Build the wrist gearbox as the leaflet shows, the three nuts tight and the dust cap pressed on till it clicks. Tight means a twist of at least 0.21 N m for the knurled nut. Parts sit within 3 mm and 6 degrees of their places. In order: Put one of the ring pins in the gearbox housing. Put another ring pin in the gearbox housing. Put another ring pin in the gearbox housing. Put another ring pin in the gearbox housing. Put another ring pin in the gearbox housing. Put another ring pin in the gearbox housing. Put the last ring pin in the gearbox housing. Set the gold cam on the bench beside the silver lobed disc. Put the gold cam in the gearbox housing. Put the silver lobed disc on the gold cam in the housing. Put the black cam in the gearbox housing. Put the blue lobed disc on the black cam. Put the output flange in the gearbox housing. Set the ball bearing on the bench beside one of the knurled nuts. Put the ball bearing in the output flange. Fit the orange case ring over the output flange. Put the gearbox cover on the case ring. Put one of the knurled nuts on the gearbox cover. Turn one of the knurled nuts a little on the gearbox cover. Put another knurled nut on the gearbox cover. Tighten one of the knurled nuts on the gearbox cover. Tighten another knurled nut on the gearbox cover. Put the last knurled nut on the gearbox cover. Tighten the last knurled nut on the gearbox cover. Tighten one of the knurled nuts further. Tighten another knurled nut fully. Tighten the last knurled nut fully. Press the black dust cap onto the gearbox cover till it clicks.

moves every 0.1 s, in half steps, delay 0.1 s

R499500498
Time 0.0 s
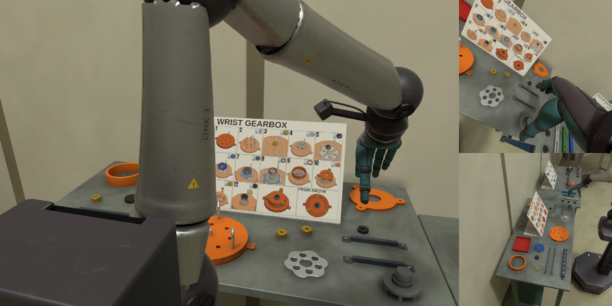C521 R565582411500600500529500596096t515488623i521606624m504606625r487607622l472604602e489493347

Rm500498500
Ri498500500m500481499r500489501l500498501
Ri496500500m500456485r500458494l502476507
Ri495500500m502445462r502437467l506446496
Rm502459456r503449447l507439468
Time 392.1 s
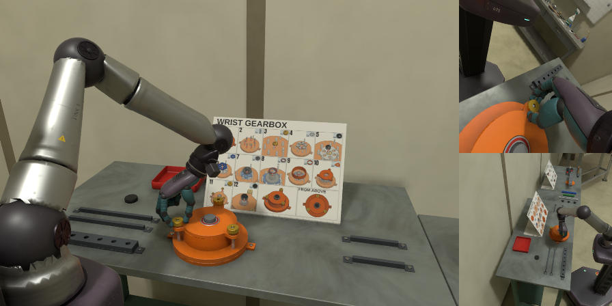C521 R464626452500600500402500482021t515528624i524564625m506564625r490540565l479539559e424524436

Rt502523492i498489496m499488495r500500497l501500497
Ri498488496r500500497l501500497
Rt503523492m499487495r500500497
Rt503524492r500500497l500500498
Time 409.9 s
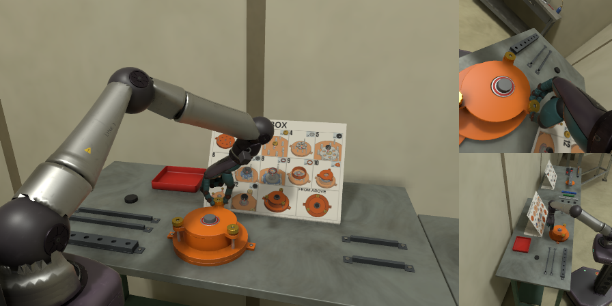C521 R490626478500600500407500536019t507529624i524563625m506563625r490540562l479539556e444536441

R501498497500648500500t514529489i497485495m499487494l500500498
R499498494500648500500t517528490r500501497l500500498
R498496490500648500500t518527490i497483494m499493497r500501497l500501498
R492496488500640500500t513515495i498488496m500498499r500500499l500500499
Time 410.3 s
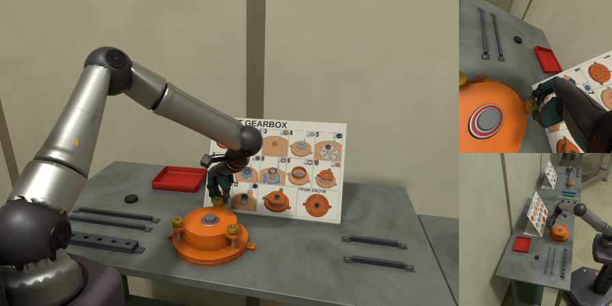C521 R491626479500600500455500589010t506535622i524563626m506556622r490540559l479540554e437528438

R491496489500618500500t503501500i499497499m500501501r500499501l500500501
R487498491500588500500t499493502i500501500m501506502
R489498494500552500500t501489502i500503500m500506501
Rt504488502i500506500m500508501r500500501l500500501
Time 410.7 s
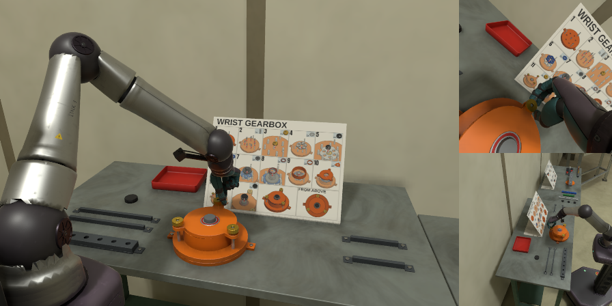C521 R491625478500600501521499598018t503531623i525567626m506562624r490540559l478540554e421520433

Rt508490501i499505499m500507500r500500502l500500502
Rt509495501i499503499m501507501
Ri499500500r500500502
R499500498t504501501i500499500m500501501r500500502l500500502
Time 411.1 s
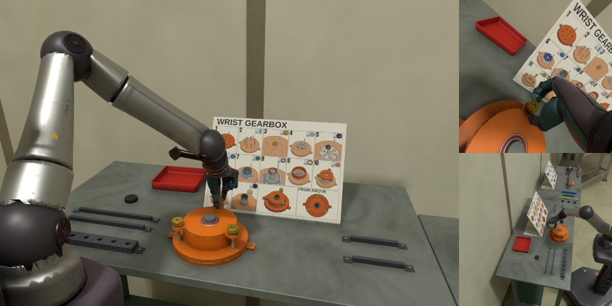C521 R490626478500600501525500597032t512523624i524571625m506570625r490540561l478540556e419520433

R499500498499486498500r500500502
R499500498500466500500m500499500r500500502
R499498498500436500500t501500500r500500502l501500502e548518513
R502498499500410500500r500500502
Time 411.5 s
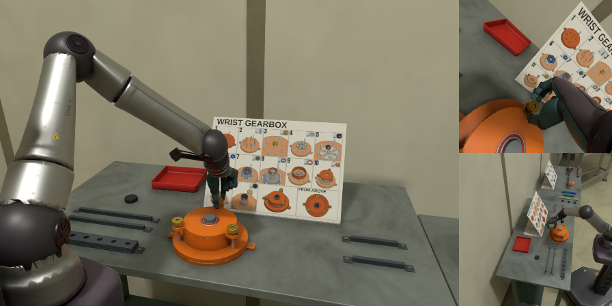C521 R489626478500600500508500600031t514524625i524570625m506570625r490540564l478540558e423521434

R501498497500390500500
R503498497500380500500r500501501l500499501
R502500495501378502500
R502500495501376502500
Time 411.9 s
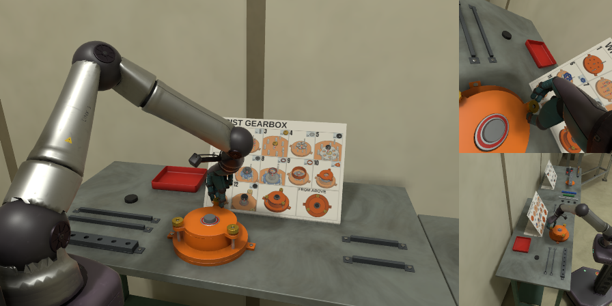C521 R490626478501600500447500584031t515523624i524570625m506570625r490540566l479539560e436527437

R500498496499376503500
R500498496499378503500
R501498497499392503500
R501500497499412503500
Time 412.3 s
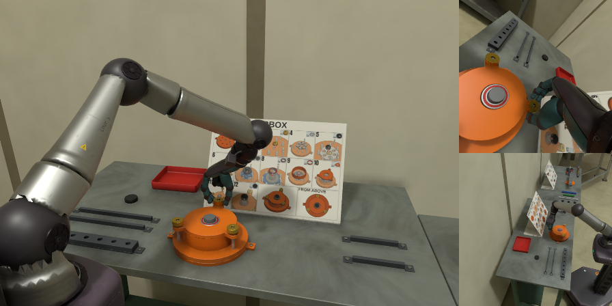C521 R490626478500600500405500531031t515524624i524570625m506570625r490540566l478539560e445536441

R499498498500430500500
R499498498500442500500
R499498498500460500500
hold
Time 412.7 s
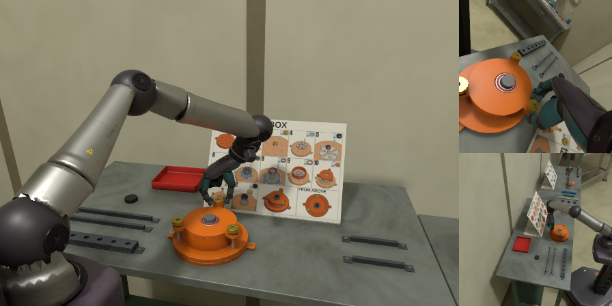C521 R490626478500600500400500498031t515524624i524570625m506570625r490540566l478539560e447540443

R499500498
R499500498500498500500t500503500i500498500m500498500
Rt500505500i500495500m500495500
Rt500505500
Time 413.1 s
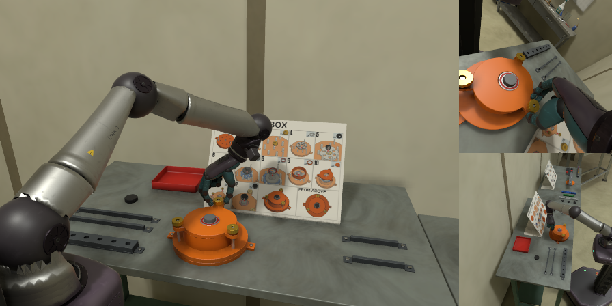C521 R490626478500600500400500492027t515526624i524568625m506568625r490540566l478539560e447542443

Rt500502500i500495500m500495500
Ri500499500m500499500
Rt501515496i499493498m500494498r500500499l501501499
Rt503529490i498487496m499488495r500500497l501500497
Rt504535485i497483494m499484493l501500497
Rr500500497l501500497
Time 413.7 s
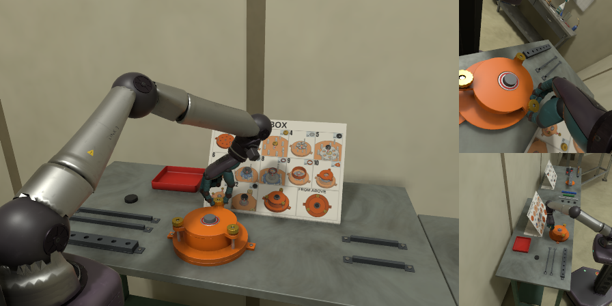C521 R490626478500600500400500492021t515529624i524565625m506565625r490540564l479539558e447542443

Rt504534486i497482494m500483493r500500497l501500497
hold
Rr500500497l500500498
hold
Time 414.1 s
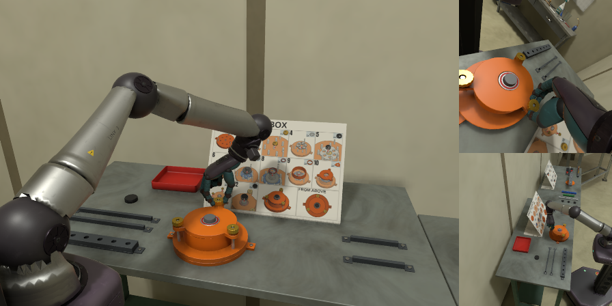C521 R490626478500600500400500492020t514529624i524564625m507564625r491540561l480539555e447542443

Rt505534485r499501497l500500498
hold
R498498496500504500500
R498498496500518500500r500501499l500501499
R498498496500532500500
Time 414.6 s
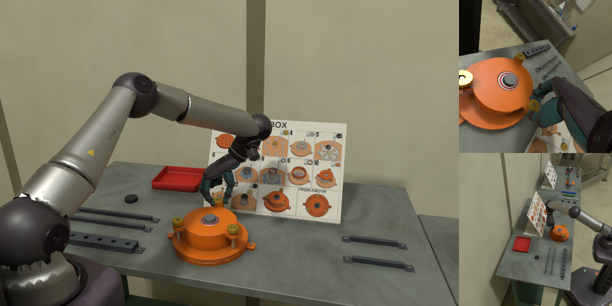C521 R490626478500600500400500493020t515529624i524564625m507564625r490541557l479539552e447542443

R498498496500540500500
R499498498500542500500t507535485m498483492r500501499l500501499
R499498498500538500500
R498498501500534500500
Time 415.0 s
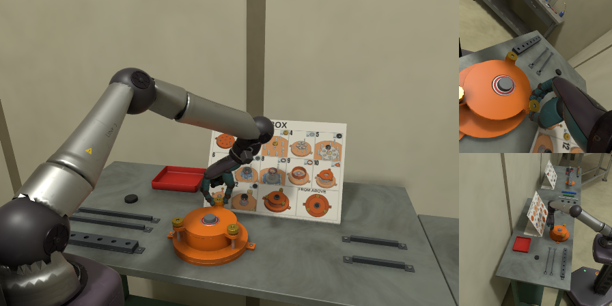C521 R490626478500600500401500514020t510529624i525563625m507565626r490542557l478541551e446539442

R498498501500524500500t513534485r499501499l500501500
R499498498500516500500
R499498498502510499500
R498498496502508499500
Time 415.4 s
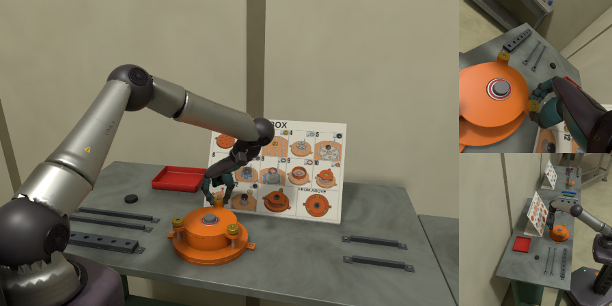C521 R490626478499600500404500527019t510529624i525563625m506564625r489543556l478542551e446538441

R498498496500508500500t514534485i496483493
R498498496500508500500
R498498496500508500500t516535485
R498498496500508500500
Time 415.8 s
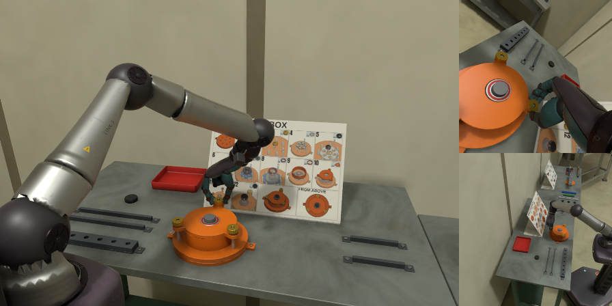C521 R490626478500600500405500531019t510530624i524564625m506564625r489543556l478542551e445537441

R498498496500508500500
R498498496500508500500
R499498498500508500500
R499498498500510500500
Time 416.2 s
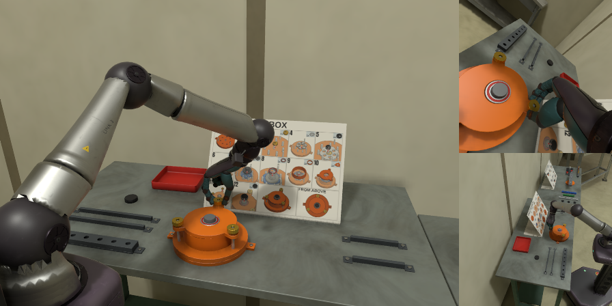C521 R490626478500600500406500534020t516529624i524563625m506564625r489543556l478542551e445536441

R499498498500514500500
R499498498500518500500
R499498498500516500500
R499498498500500500500
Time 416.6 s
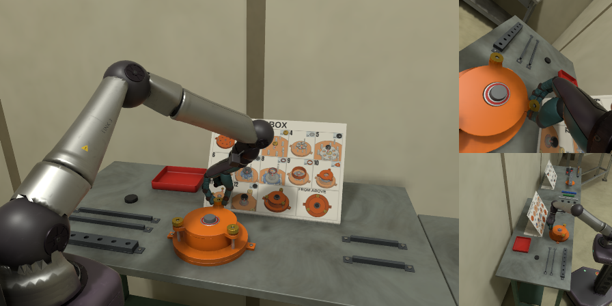C521 R490626478499600500409500541020t515529624i524563625m506564625r489543556l478542551e444535440

hold
hold
hold
hold
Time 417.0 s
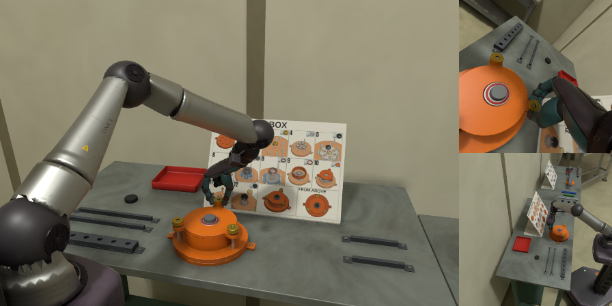C521 R490626478499600500408500539020t515529624i524563625m505564625r489543556l478542551e445536440

Rt508532487i497485495m499485493
Rt504515496i499493498m500493497
Rt500499500i500501500m500501500
Rt500497500i500503500m501502500
Rt501496500i500505500m500504500
Rt501493500i500508500m500508500r500499502l500499501
Ri499506500m500506500r500498506l501498505
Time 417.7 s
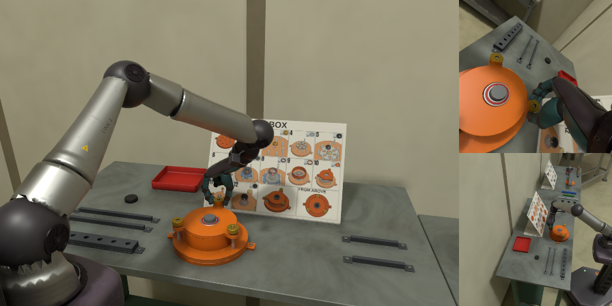C521 R490626478499600500408500539026t515525625i524566625m506567625r489543556l478542551e444535440

Rt500497500i499503500m500503500r500499505l500499503
Rt499501500r500499503l501499505
Rm500499500r501498504l501499504
hold
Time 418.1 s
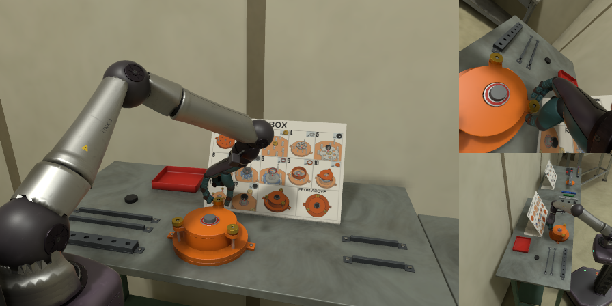C521 R490626478499600500408500540037t515520625i524572625m506573625r490541561l478540555e444535440

hold
R498478496500498500500r500500502l500500501
R491458491500496500500l500500501
R470452468500486500500r500501501
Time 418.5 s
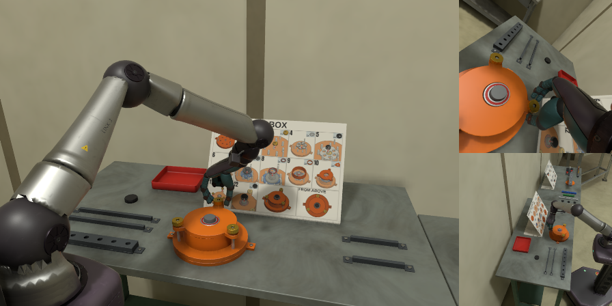C521 R490624478499600500408500539035t515522625i524572625m506572625r491539565l479539559e444534440

R445460442500474500500
R423476423500464500500
R415486414500458500500
R411496411500456500500
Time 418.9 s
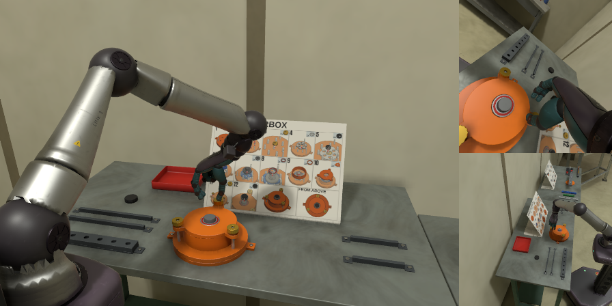C521 R483619471500600500404500528035t515522625i524572625m506572625r491540566l479539559e438528437

R414504412500456500500
R425518422500462500500
R441532437498472501500
R462540460498482501500
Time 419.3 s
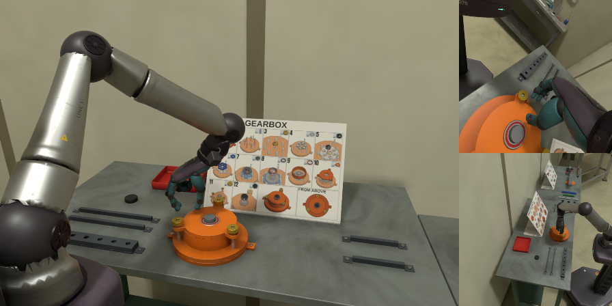C521 R467620455500600501400500503035t515522625i524572625m506572625r491540566l479539559e427519432

R481538478
R494526492
hold
R501504497
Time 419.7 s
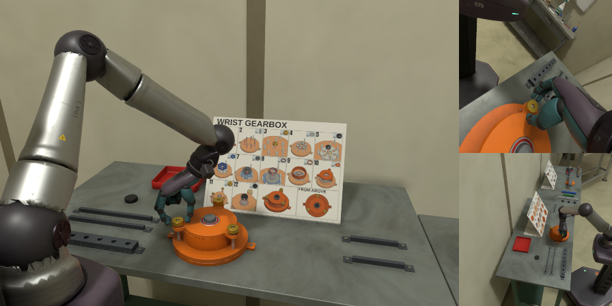C521 R464625452500600500400500497035t515522625i524572625m506572625r491540566l479539559e426520433

Rt500506500i500496500m500495500
hold
Rt500506500i500496500m500495500
Rt500501500i500496500m500495500
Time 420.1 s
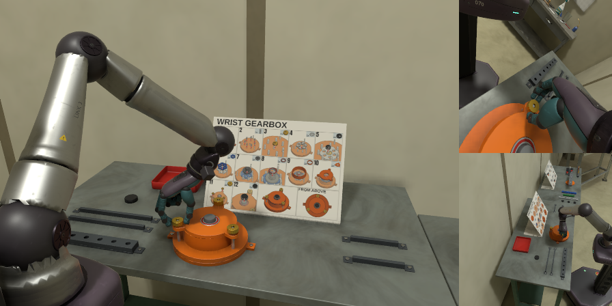C521 R464626452500600500400500497028t515525625i524569625m506568625r491540566l479539559e427521433

Ri500496500m500495500
Ri500496500m501500500
Rt501509498i500498500m500497499
Rt502523493i499493498m500491496r499501498l500500498
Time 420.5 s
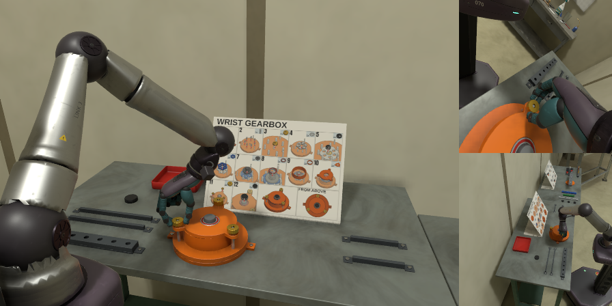C521 R464626452500600500400500497025t515525625i524565625m506565626r491540566l479539559e426521433

Rt504533487i498487495m499485493r500500497l501500497
Rt504531488r500500497
Ri498486496m499485494r500500497l501501497
Rt505533487i498485495m499484493r500500497
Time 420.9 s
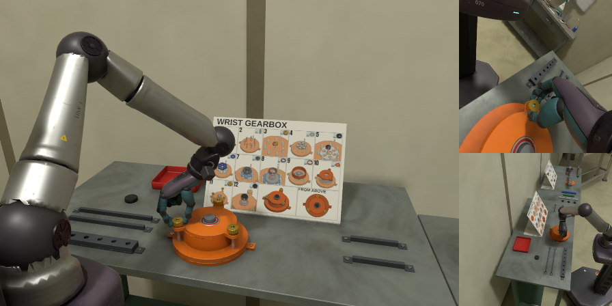C521 R464626452500600500400500497021t514529624i524565625m506564625r490540562l479539556e427521433

Rt505534485i497484494m499483492r500500497l500500498
Rr500500497l500500498
Rl500500498
hold
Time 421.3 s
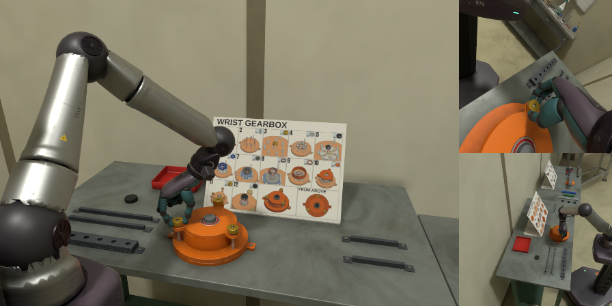C521 R464626452500600500400500497020t514529624i523564625m505564625r490540559l479540554e427521433

Rm501483493r500501498l500501498
R499498498500510500500
R499498498500524500500
R499498498500536500500r499501499l500501499
R499498498500542500500
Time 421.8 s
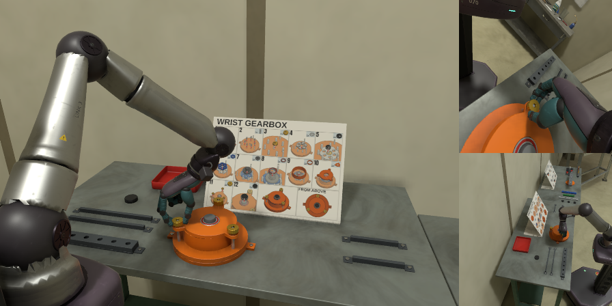C521 R464626452500600500400500507021t513529624i523564625m507565625r490541557l478541551e427520433

R499498498502542499500
R499498498502538499500t509535486i498485495m498482492r500502499
R499498498502532499500
R499498498500528500500t512534486
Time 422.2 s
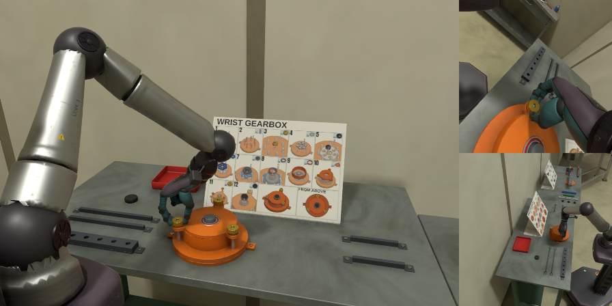C521 R464626452500600500403500526019t510529624i524564625m506564625r490543556l478542551e427519431

R499498498500524500500
R499498498500522500500t513534486
R499498498500522500500
R499498498500522500500
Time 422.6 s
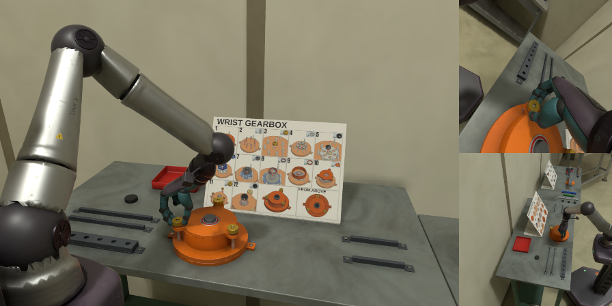C521 R464626452500600500408500539019t511529624i524563625m505564625r490543556l478542551e426517430

R500498500500524500500t512535485
R500498500500522500500
R500498500500520500500
R499498498502516499500
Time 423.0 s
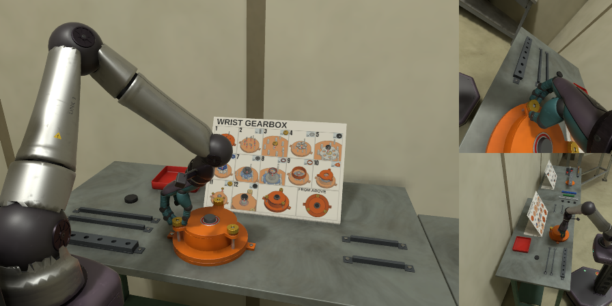C521 R464626452500600500413500550019t511529624i525563625m505564625r490543556l478542551e426516429

R499498498502512499500t514535485i496485495
R500498500500510500500
R500498500500510500500
R500498500500510500500
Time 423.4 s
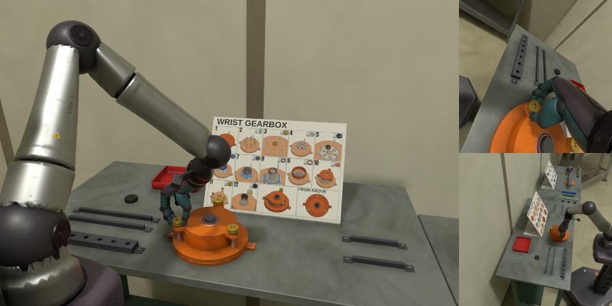C521 R464626452500600500417500555019t510529624i524563625m505564625r490543556l478542551e425516428

R500498500500510500500t516535484i497485494m500482491
R502498499500510500500
hold
R498500495500508500500i498483494m499485493
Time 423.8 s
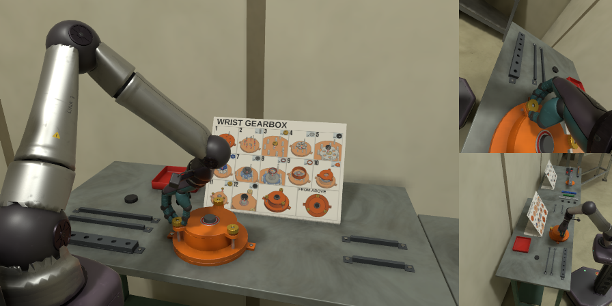C521 R464626453500600500419500559019t513529624i523565625m506562624r490543556l478542551e425515428

R497498493500508500500
R495498494500508500500t513535485i497481493m500487494
R495498494500508500500
hold
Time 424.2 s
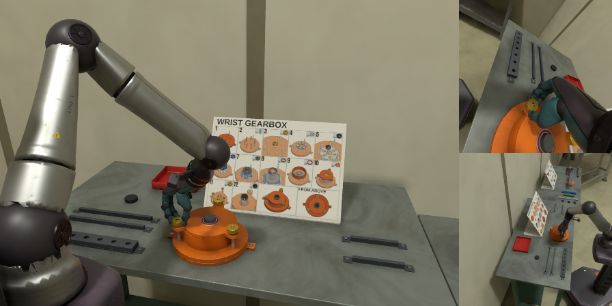C521 R464626453500600501422500562018t513529624i524565625m505561624r490543556l478542551e425515428

hold
hold
R499498498500500500500
hold
hold
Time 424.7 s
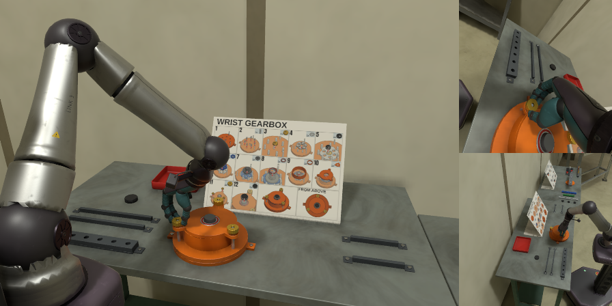C521 R465626453500600501422500563018t513529624i524565625m506561624r490543556l478542551e425515427

Rt514535484
R499498498500500500500
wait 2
Ri497480492m499489495
Rt510525491i497486495m500492497
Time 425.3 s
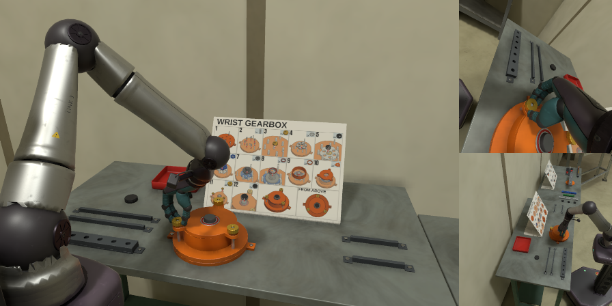C521 R465626453500600501422500562018t515529624i524565625m505560624r490543556l478542551e425515428

Rt503508498i499496499m500498499
Rt500499500i500501500m501502500
Rt500497500i500503500m500504500
Rt501494500i500505500m500506500
Ri500506500m500508501r500499502l500499501
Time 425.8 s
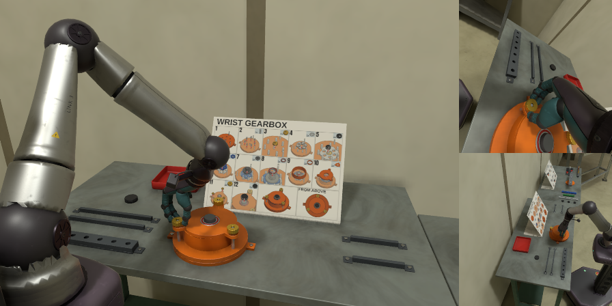C521 R464625453500600501422500563026t514525624i524569625m506564624r490543556l478542551e425515427

R501500497i500502500r500498506l501498505
Rt501500500i500499500r500498504l500498504
R501500497500496500500t500501500r500498506l501498504
R498500495498478501500r500499505l500499505
